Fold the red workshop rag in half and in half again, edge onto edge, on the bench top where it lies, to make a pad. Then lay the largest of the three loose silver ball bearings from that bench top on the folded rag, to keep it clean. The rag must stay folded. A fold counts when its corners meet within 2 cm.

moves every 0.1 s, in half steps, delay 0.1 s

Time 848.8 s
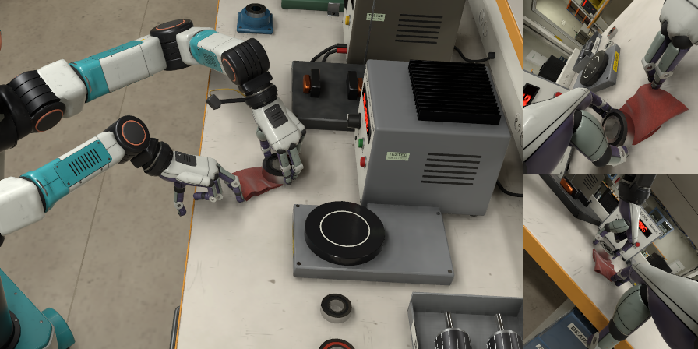C541 R488768531529595491595472514093t515490622i524603619m506605623r491531578l482532570e397724468 L521762552514598510442500581059t515490623i524414623m507418623r492472564l483469556e464746633

Lt505456485m500527492
hold
hold
hold
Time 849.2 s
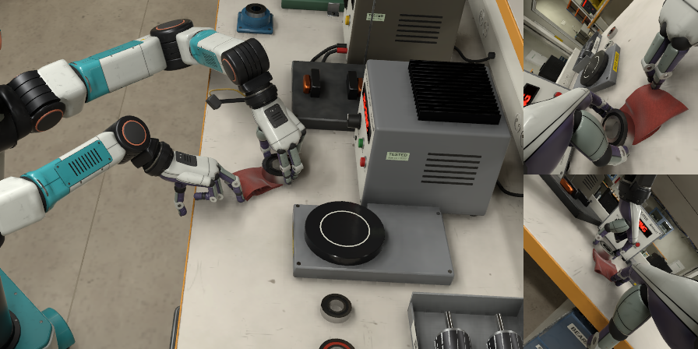C541 R488768531529595491595472515093t515490622i524603619m507605623r491531578l482532570e397724468 L521762552514598510442500581059t517490623i523414623m507418623r492472564l483469556e464746633

R494496498
R489494496
R483494494 Lt501456485
R481498493
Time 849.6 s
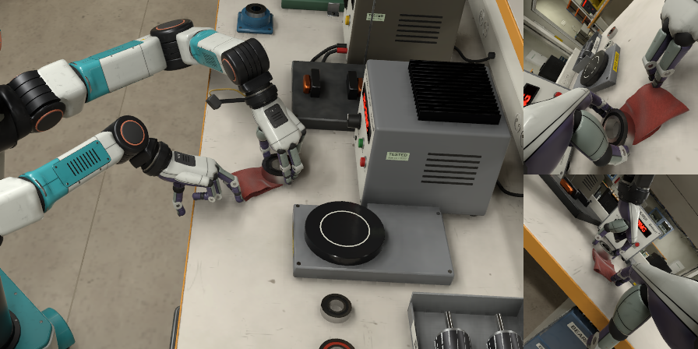C541 R487768530529595491595472514093t515490622i524603619m506605623r491531578l482532570e396724467 L521762552514598510442500581059t517490623i523414623m507418623r492472564l483469556e464746633

R485502494
R493504497
R502504501
R506502502
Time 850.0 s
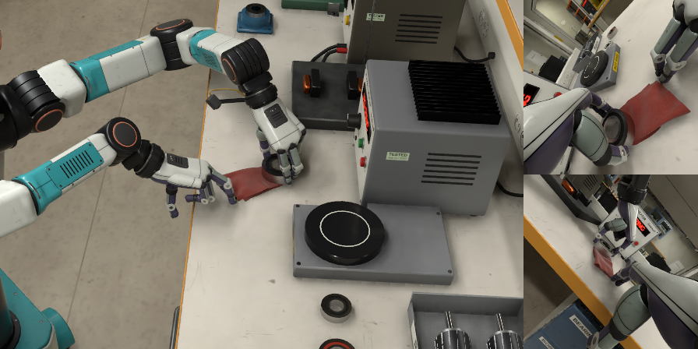C541 R484768529529595491595472514093t515490622i524603619m506605623r491531578l482532570e395723465 L521762552514598510442500581059t517490623i523414623m507418623r492472564l483469556e464746633

R509500505
R509498505
R509498504
R508498501
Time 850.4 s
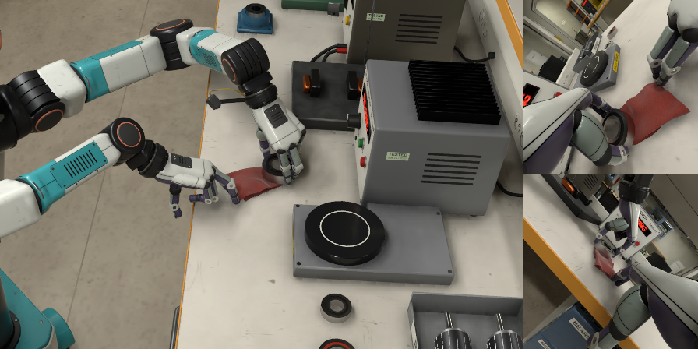C541 R486769530529595491595472515093t515490622i524603619m507605623r491531578l482532570e396724466 L521762552514598510442500581059t517490623i523414623m507418623r492472564l483469556e464746633

R506500502
hold
Lt500456485i496524499
hold
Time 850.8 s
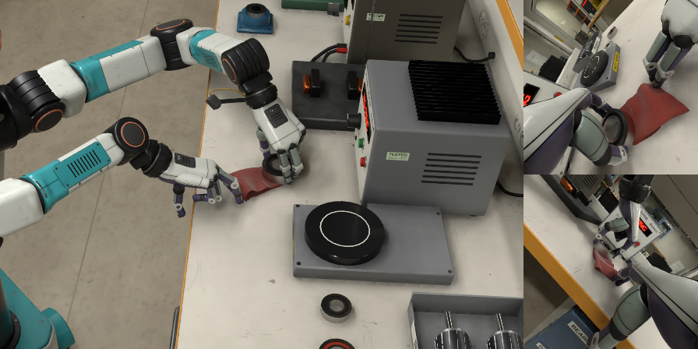C541 R487769530529595491595472514093t515490622i524603619m506605623r491531578l482532570e396724467 L521762552514598510442500581059t517490623i523414623m507418623r492472564l483469556e464746633

hold
R500500500
R500502500
R501502498
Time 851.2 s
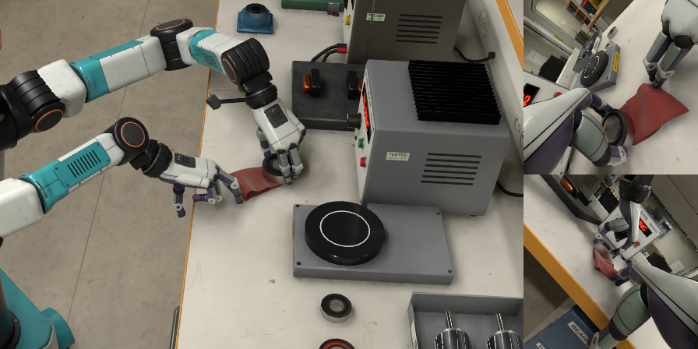C541 R487769530529595491595472514093t515490622i524603619m506605623r491531578l482532570e396724467 L521762552514598510441500581059t515490623i524414623m507418623r492472564l483469556e464746633

R503500497
R504500495
R503500497
R503500497
